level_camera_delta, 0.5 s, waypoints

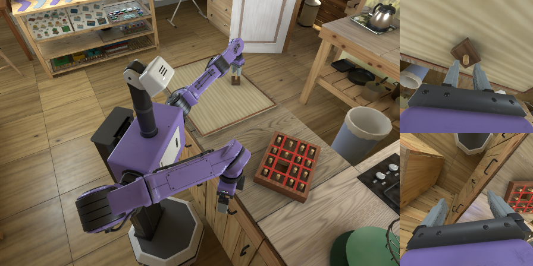R 82 730 375, 0 100 0, 30 0 96, 94. L 240 972 1389, 13 99 11, -67 0 75, 34. Base. Camera 1067, 0 75 66, 100 0 0

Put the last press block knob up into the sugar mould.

R500500499 L503534499501500500500 B500500500
